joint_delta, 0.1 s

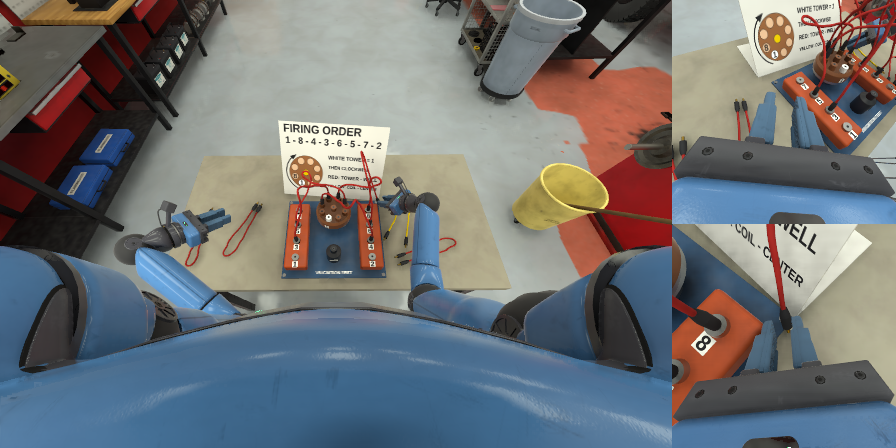R joints 11 9 83 36 -67 112, 590 -199 55, 52 45 -72, 73 -67 11, 21. L joints 53 -1 114 68 -105 109, 422 347 228, 66 -61 -44, -68 -73 -1, 23. Torso joints 807. Base. Head 0 63. Camera 78 -4 833, 46 0 -89, 0 -100 0

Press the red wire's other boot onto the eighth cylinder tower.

R486512468493527504479 L494508490497504503500 T499 B500501504
